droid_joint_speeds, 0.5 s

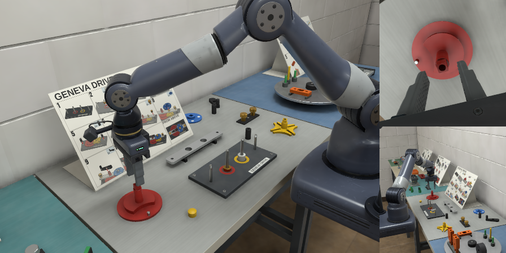R joints -51 56 54 0 70 -27, 435 458 947, 0 0 -100, 98 -21 0, 42. Torso joints 532. Base. Camera -114 807 1406, 63 -63 -46, -72 -69 -4

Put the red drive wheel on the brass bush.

[0.00, 0.13, 0.06, 0.00, -0.19, 0.00, 0.62, 0.000, 0.000, 0.000, 0.000]
